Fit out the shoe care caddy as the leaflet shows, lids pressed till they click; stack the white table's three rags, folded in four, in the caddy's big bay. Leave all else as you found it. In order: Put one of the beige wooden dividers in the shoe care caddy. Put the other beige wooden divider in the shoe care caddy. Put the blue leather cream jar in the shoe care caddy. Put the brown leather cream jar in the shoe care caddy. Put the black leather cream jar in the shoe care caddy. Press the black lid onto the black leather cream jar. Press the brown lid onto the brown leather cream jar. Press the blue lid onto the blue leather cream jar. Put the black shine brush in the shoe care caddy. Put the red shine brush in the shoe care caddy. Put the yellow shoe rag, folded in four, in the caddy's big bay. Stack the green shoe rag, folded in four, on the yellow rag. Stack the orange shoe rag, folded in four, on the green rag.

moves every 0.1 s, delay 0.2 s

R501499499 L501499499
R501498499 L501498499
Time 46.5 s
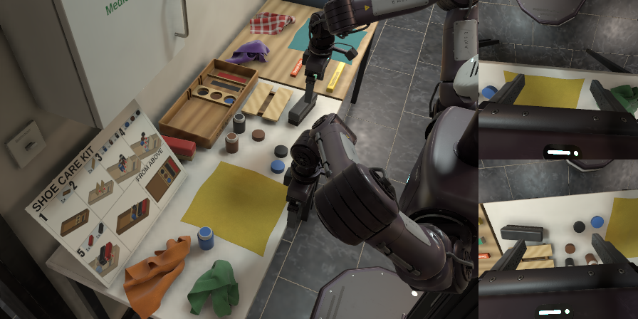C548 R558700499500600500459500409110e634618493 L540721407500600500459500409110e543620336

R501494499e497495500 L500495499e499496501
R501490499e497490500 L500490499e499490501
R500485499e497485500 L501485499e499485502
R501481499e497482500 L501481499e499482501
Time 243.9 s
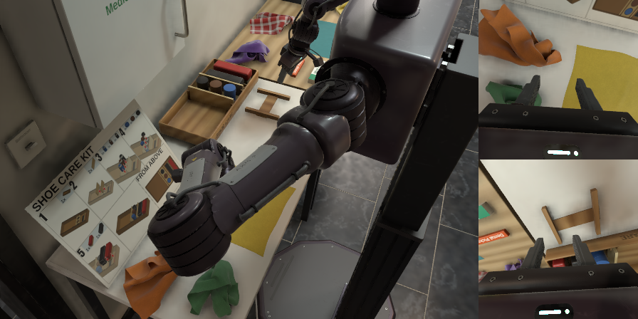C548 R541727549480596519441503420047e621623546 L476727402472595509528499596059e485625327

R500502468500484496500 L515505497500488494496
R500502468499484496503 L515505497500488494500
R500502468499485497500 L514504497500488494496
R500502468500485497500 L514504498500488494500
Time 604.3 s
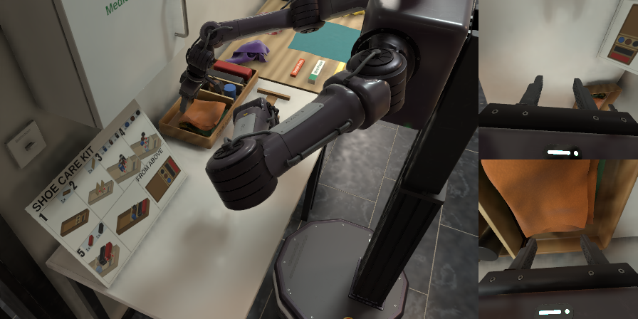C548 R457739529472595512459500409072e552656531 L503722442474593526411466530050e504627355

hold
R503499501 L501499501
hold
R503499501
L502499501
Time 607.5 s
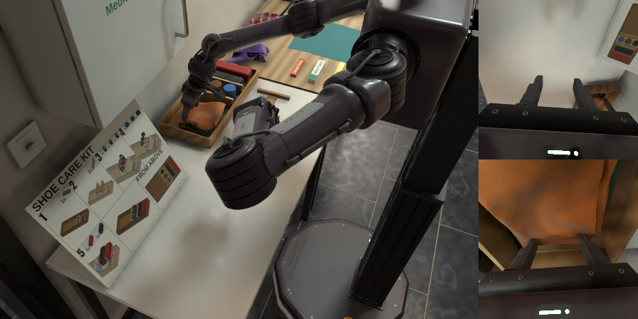C548 R458749529472595512459500409072e550657526 L503722443474593526411466530050e504627356

R503502500
R503502500
hold
hold
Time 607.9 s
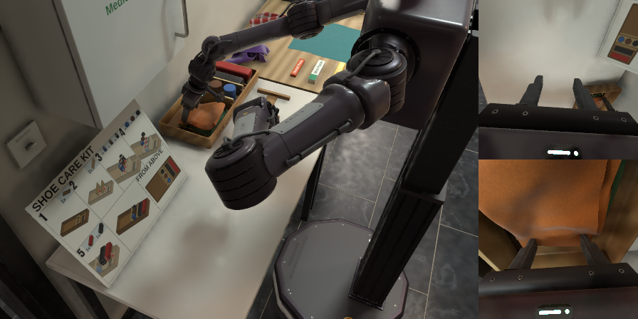C548 R457750529472595513459500409072e550657525 L503722442474593526411466530050e504627356

hold
R502498501
R502497501
R502493500
R503489500
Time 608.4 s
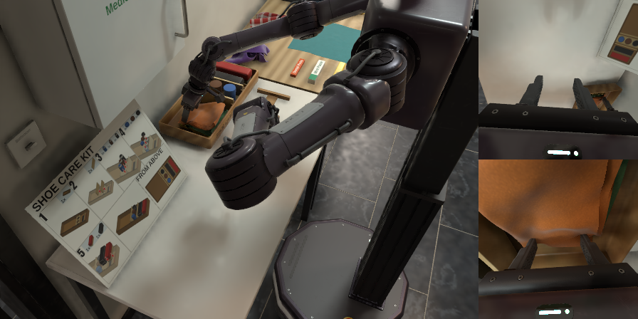C548 R457751530472595513459500409072e550657524 L503722443474593526411466530050e504627356

R503485500
R503483501e499494507
R504483499500500499500e497493505
R506484498499500498500 L501500500
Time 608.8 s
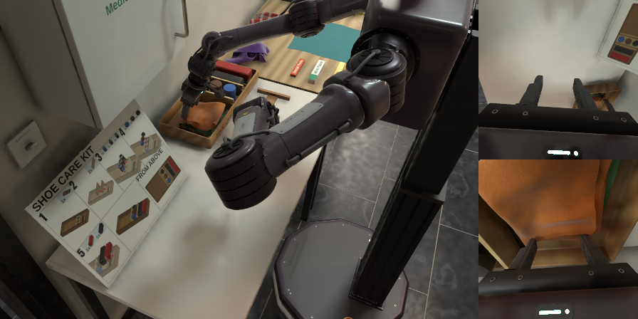C548 R458746529472595513459500409072e551657528 L503722443474593526411466530050e504627356

R509489496498500497500
R512495497499500497500
R512500496499500498500
R510503497
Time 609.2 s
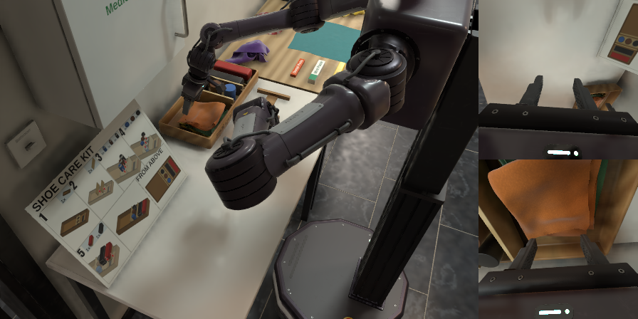C548 R460741528475596511459500409072e552656531 L503722442474593526411466530050e504627356

R507503498
hold
hold
R502500500
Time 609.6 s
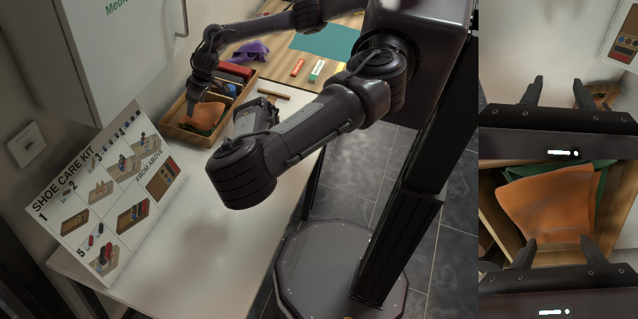C548 R463742527476597511459500409072e554657533 L503722443474593526411466530050e504627356

hold
hold
R501500500
R501501500
R502502500
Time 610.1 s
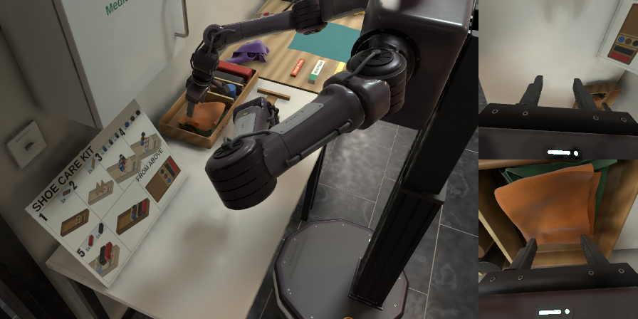C548 R463742527476597511459500409072e554658532 L503722443474593526411466530050e504627356

R502503501
R502504501
R502504501
R502504500
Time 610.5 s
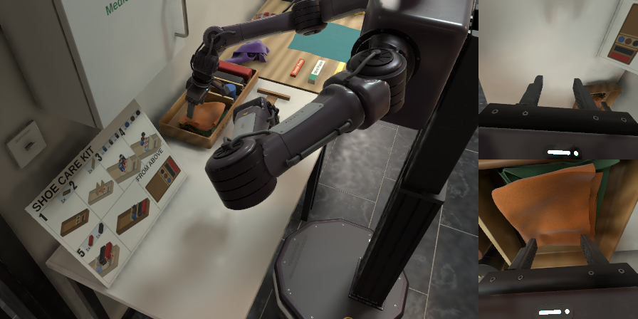C548 R463744527476597511459500409072e554658532 L503722443474593526411466530050e504627356

R502504500
R502504500
R502503500
R502503500
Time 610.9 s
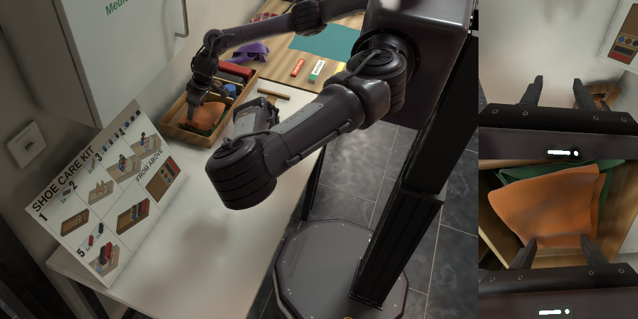C548 R463746527476597511459500409072e554658531 L503722443474593526411466530050e504627356

R502504500
R502504500
R502503500
R502502500
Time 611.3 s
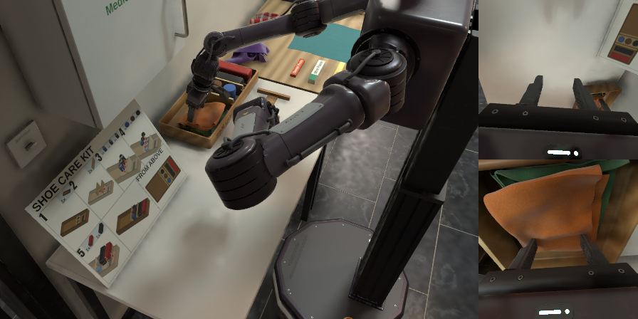C548 R463748527476597511459500409072e553658530 L503722443474593526411466530050e504627356

R502502501
R502501501
hold
R502499500
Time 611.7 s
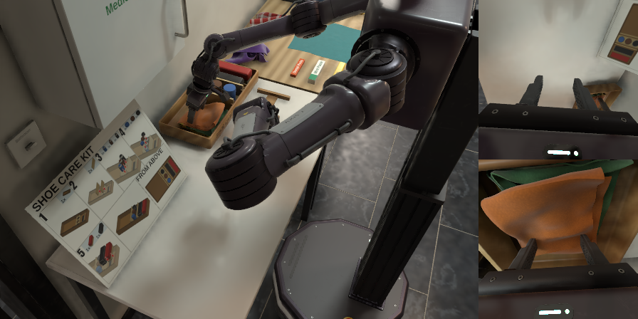C548 R463750527477597511459500409072e553658529 L503722443474593526411466530050e504627356

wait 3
R502497500
R502493500
R502489501
R502485501
R503483500
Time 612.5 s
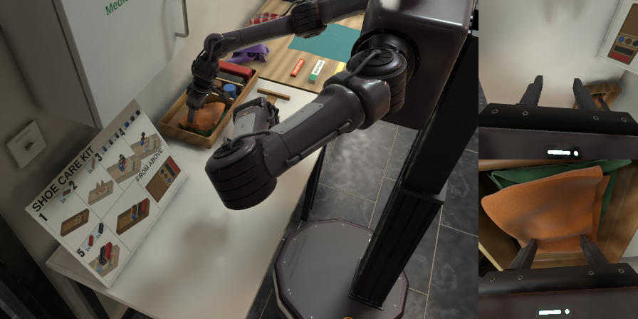C548 R463749527476597511459500409072e553658529 L503722443474593526411466530050e504627356

R505484498499500498500
R508486497499500497500
R512489495498500496500
R516494495498500495500
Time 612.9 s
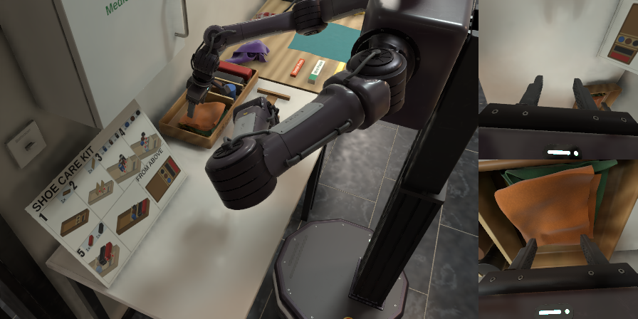C548 R464742527477597510459500409072e554658532 L503722443474593526411466530050e504627356

R516498494498500496500
R516502494
R515504495500500499500
R512503496
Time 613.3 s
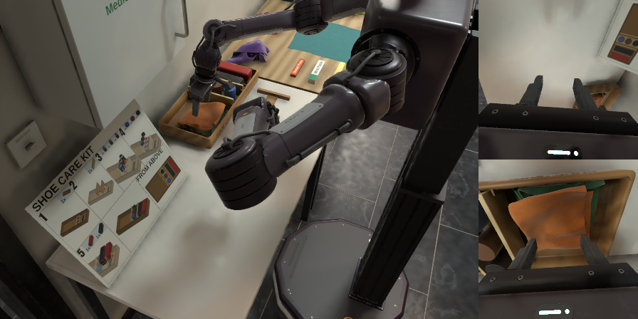C548 R469739524483598508459500409072e555658533 L503722443474593526411466530050e504627356

R507502497
R504501499
hold
hold
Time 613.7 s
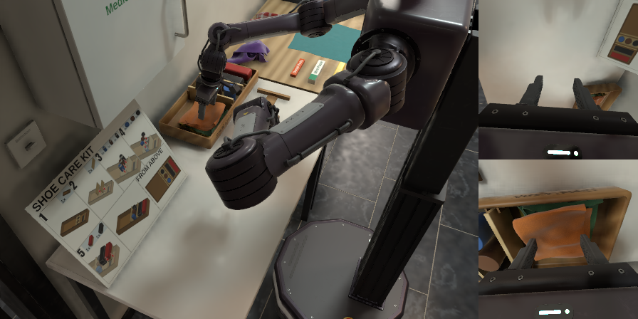C548 R474741522484598508459501409072e558661535 L503722443474593526411466530050e504627356

hold
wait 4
R501501500
R501502500
R502503500
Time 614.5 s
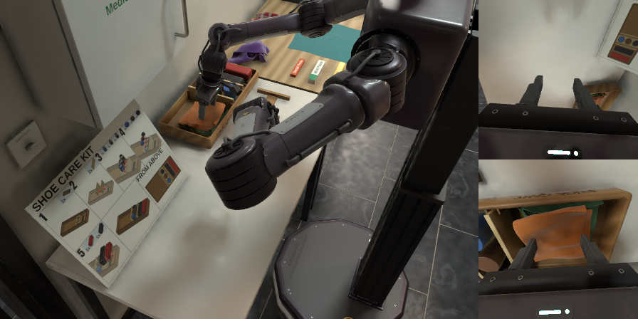C548 R474741522484598508459501409072e559662535 L503722443474593526411466530050e504627356

R502504500
R502504500
R501503500
R501504500
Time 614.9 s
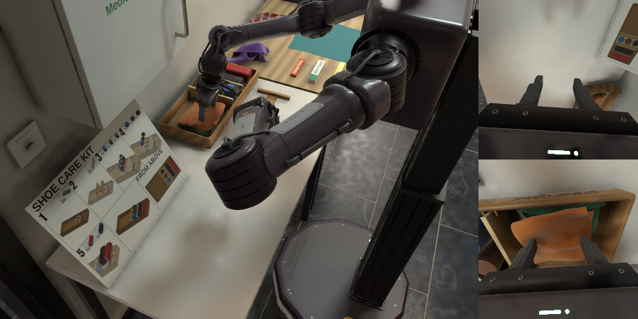C548 R474743522484598508459501409072e559662534 L503722443474593526411466530050e504627356

R502504500
R502504500
R501503501
R501503501
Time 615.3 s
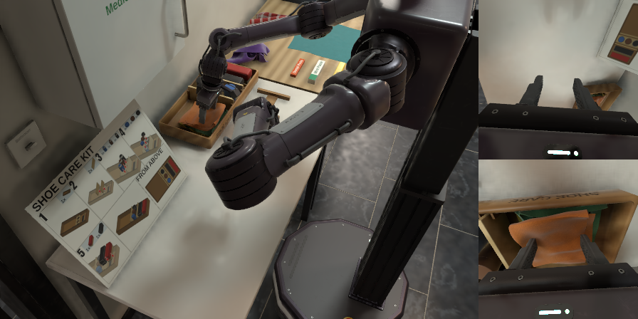C548 R474746522484598508459501409072e559662534 L503722443474593526411466530050e504627356

R502504500
R502504500
R502504500
R501503500
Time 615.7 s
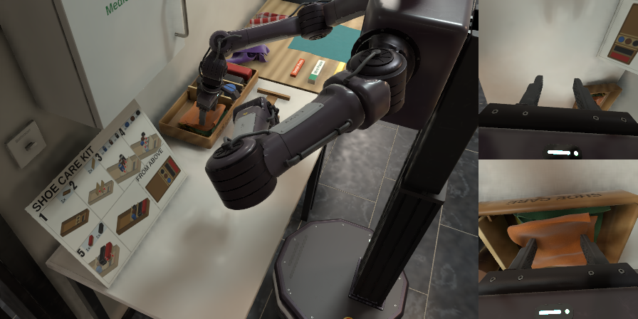C548 R474748522484598508459501409072e559662533 L503722443474593526411466530050e504627356

R501502500
hold
R502500501
hold
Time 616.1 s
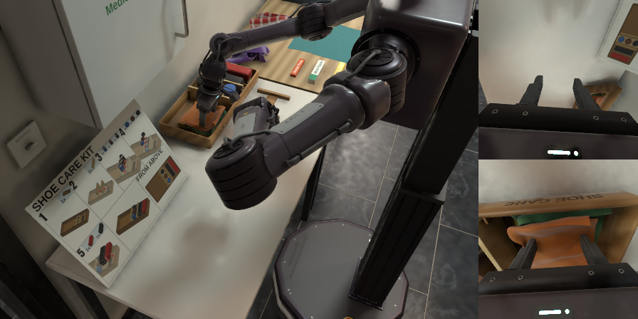C548 R474749522484598508459501409072e558663533 L503722443474593526411466530050e504627356

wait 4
R501500501
hold
hold
hold
R502499501
R502497501
R502493500
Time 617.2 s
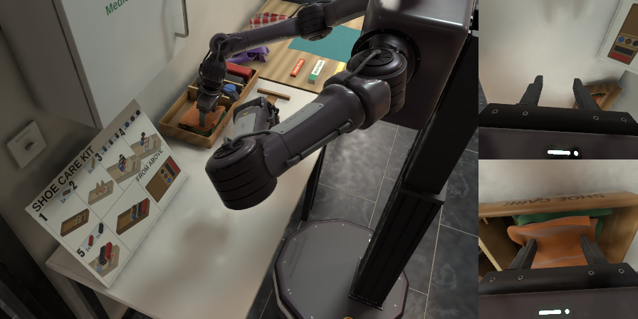C548 R474749522484598508459501409072e558663532 L503722443474593526411466530050e504627356

R501489500
R501485500
R502483500
R502483500e496493503
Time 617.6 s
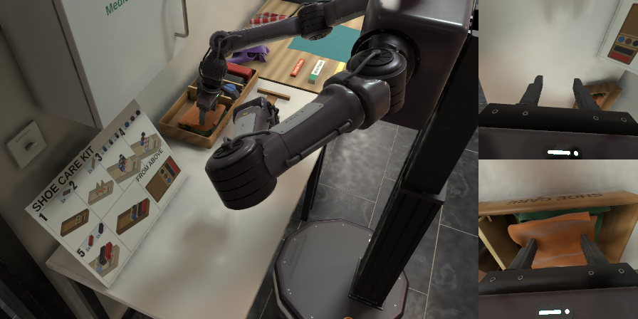C548 R474747522484598508459501409072e559662533 L503722443474593526411466530050e504627356

R504484499499500499500
R508486498499500498500
R511490496499500497500
R513495494498500497500
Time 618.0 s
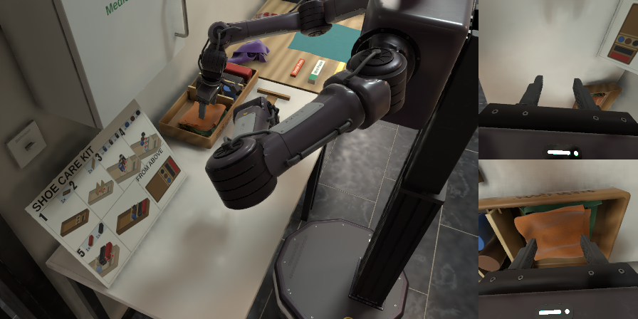C548 R474740522485599507459500409072e558661536 L503722443474593526411466530050e504627356

R515499494499500498500
R514503496
R511504496499500499500
R507503497
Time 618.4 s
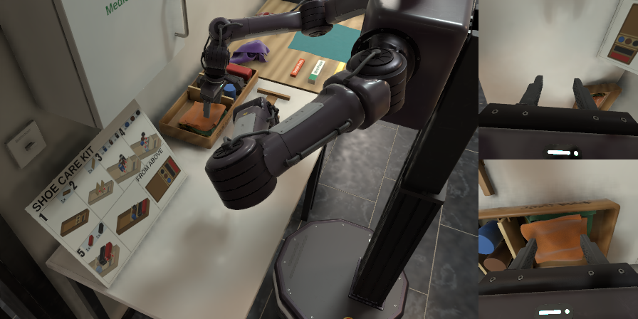C548 R479737520488599506459500409072e560662536 L503722443474593526411466530050e504627356

R504501499
hold
hold
hold
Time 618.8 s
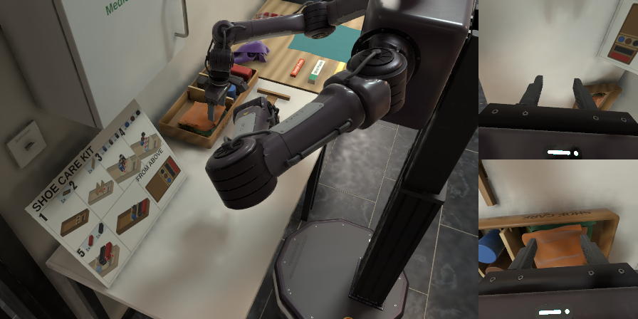C548 R482739519489599505459500409072e562663537 L503722443474593526411466530050e504627356

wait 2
R502501500
R502502500
R502503500
R501503501
R501504500
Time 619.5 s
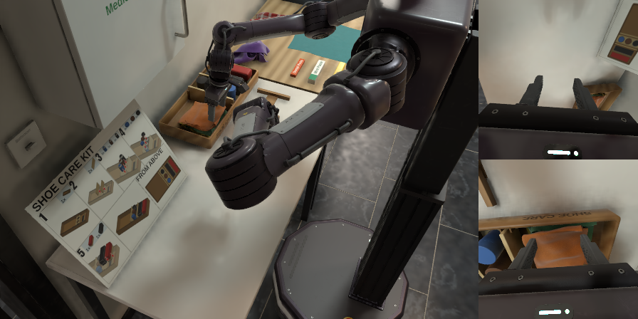C548 R482740519489599505459500409072e562664537 L503722443474593526411466530050e504627356

R501504500
R502504500
R502503500
R502504501
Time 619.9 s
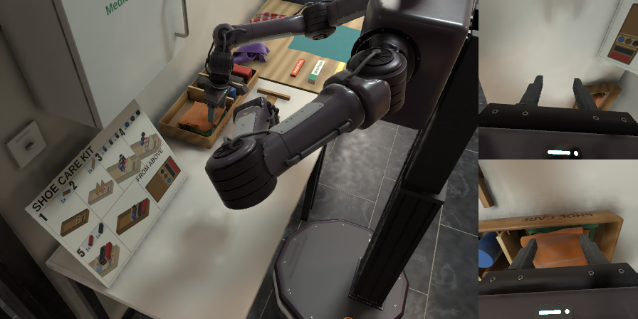C548 R482742519489599505459500409072e562664536 L503722443474593526411466530050e504627356

R501504501
R501504500
R501504500
R502504500
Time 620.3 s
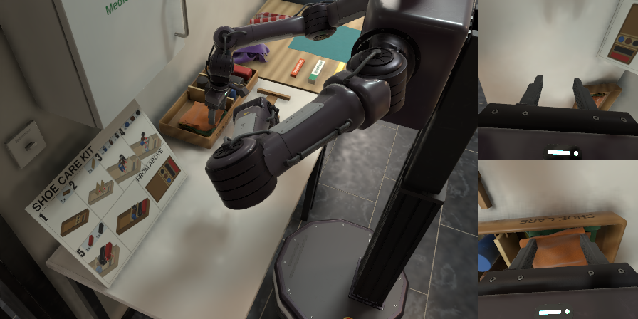C548 R482744519489599505459500409072e562664536 L503722443474593526411466530050e504627356

R502503500
R502504500
R501504500
R501504500
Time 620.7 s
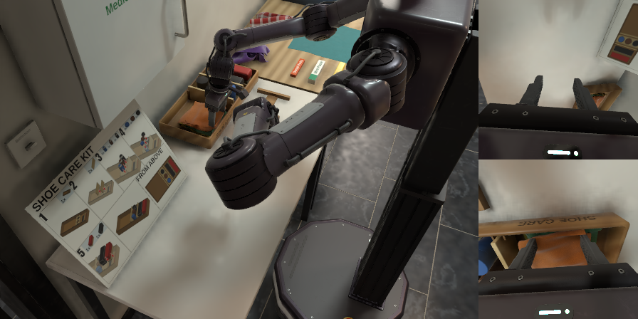C548 R482746519489599505459500409072e562665536 L503722443474593526411466530050e504627356

R501504500
R502504500
R502503500
R502502500
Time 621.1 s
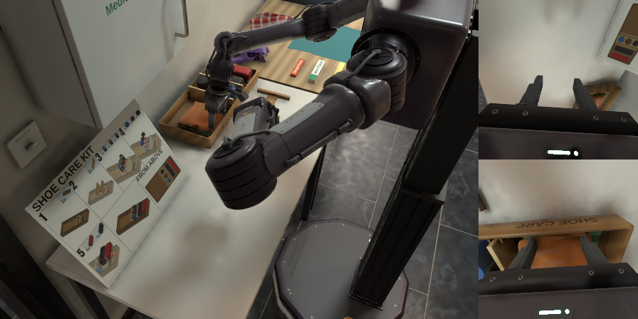C548 R482748519489599505459500409072e562665535 L503722443474593526411466530050e504627356

hold
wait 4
R501498501
R501493501
R501489501
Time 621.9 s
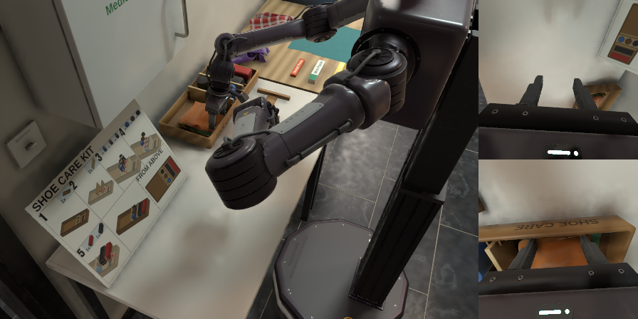C548 R482749519489599505459500409072e562665535 L503722443474593526411466530050e504627356

R501485500
R502482500
R502480500
R503480500501500501500
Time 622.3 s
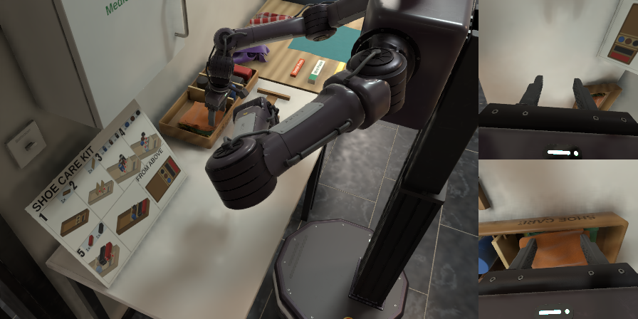C548 R482744519489599505459500409072e562665536 L503722443474593526411466530050e504627356

R505481499501500502500
R507482498501500503500
R508483497501500503500
R508483497502500503500
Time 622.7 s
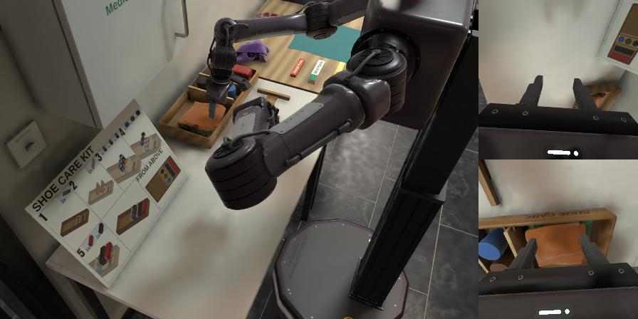C548 R483735518487599506459500409072e563664538 L503722443474593526411466530050e504627356

R507485497502500503500e502495509
R506489498501500502500e500491511
R504493500500500501500e499492508
R503497500e498495504
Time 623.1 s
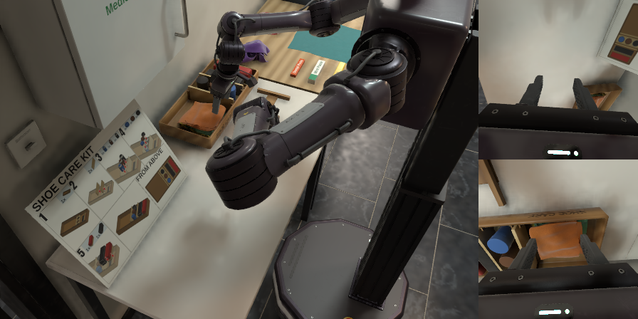C548 R486729517482598509459501409072e566665541 L503722442474593526411466530050e504627356

Re498497502
hold
hold
hold
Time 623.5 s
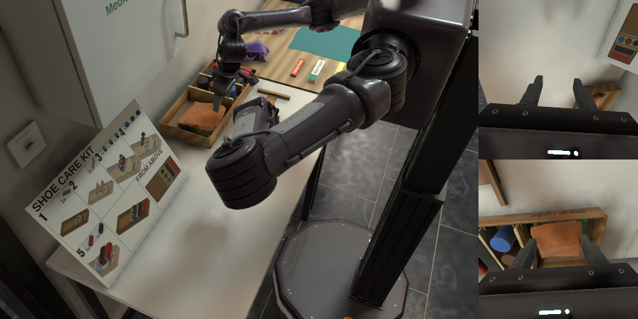C548 R487728517482598508459500409072e566662543 L503722443474593526411466530050e504627356

hold
R501499499
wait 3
R503499500
R505498500500499501500e500496505
R510497501501495501500e504492512
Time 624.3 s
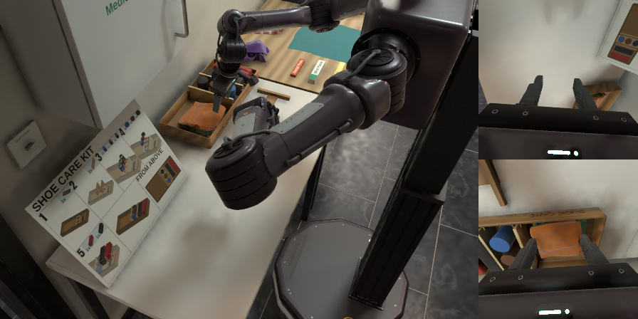C548 R487728516482598508459500409072e566662543 L503722443474593526411466530050e504627356

R515495502501492501500e508491516
R521493501501489502500e513491520
R525492501501487502500e516490523
R527492501501486501500e517488523
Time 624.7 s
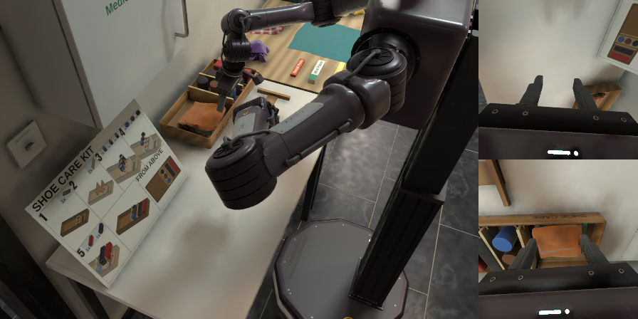C548 R490726516480598508465501406072e568660548 L503722443474593526411466530050e504627356

R527492501501486501500e517486522
R527494503501486501500e519482523
R529496504501486501500e521480523
R530496505501486502500e525484520
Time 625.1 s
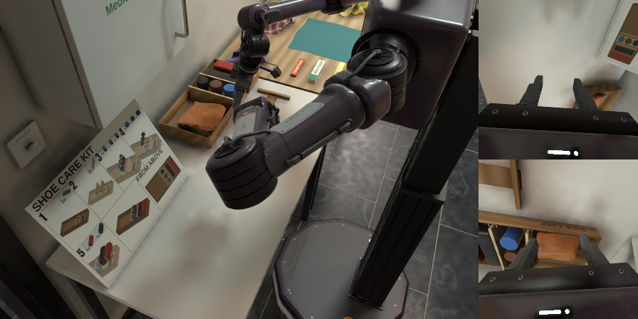C548 R502723517476597505486502401072e576655558 L503722443474593526411466530050e504627356

R531497505501486502500
R531497506501486501500
R530497506501487501500
R530497506500487501500
